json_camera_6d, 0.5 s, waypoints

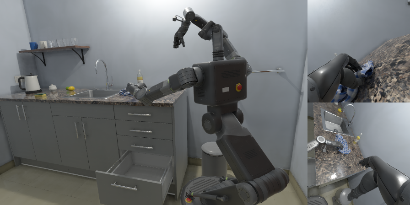R 189 -419 1339, 6 97 24, -43 -19 88, 96, tips 15 -12 123, 21 106 124, 4 106 125, -13 107 122, -28 104 102. L -80 -101 1671, 34 56 76, -29 83 -48, 20, tips 15 -27 125, 21 -60 126, 4 -62 125, -12 -63 122, -28 -67 109. Camera 1250, -6 -97 -24
{"right": {"position": [0.189, -0.419, 1.339], "rotation": [-0.900, 0.159, -0.407, -0.432, -0.192, 0.881], "gripper": 0.096, "thumb": [0.015, -0.012, 0.123], "index": [0.021, 0.106, 0.124], "middle": [0.004, 0.106, 0.125], "ring": [-0.013, 0.107, 0.122], "little": [-0.028, 0.104, 0.102]}, "left": {"position": [-0.080, -0.101, 1.671], "rotation": [0.896, 0.058, -0.441, -0.291, 0.827, -0.482], "gripper": 0.020, "thumb": [0.015, -0.027, 0.125], "index": [0.021, -0.060, 0.126], "middle": [0.004, -0.062, 0.125], "ring": [-0.012, -0.063, 0.122], "little": [-0.028, -0.067, 0.109]}}

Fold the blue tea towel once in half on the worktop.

{"right": {"position": [0.189, -0.419, 1.339], "rotation": [-0.900, 0.159, -0.407, -0.432, -0.193, 0.881], "gripper": 0.096, "thumb": [0.015, -0.012, 0.123], "index": [0.021, 0.106, 0.124], "middle": [0.004, 0.106, 0.125], "ring": [-0.013, 0.107, 0.122], "little": [-0.028, 0.104, 0.102]}, "left": {"position": [-0.079, -0.101, 1.669], "rotation": [0.896, 0.058, -0.441, -0.291, 0.826, -0.482], "gripper": 0.000, "thumb": [0.015, -0.038, 0.124], "index": [0.021, -0.048, 0.125], "middle": [0.004, -0.051, 0.125], "ring": [-0.012, -0.052, 0.122], "little": [-0.028, -0.055, 0.109]}}
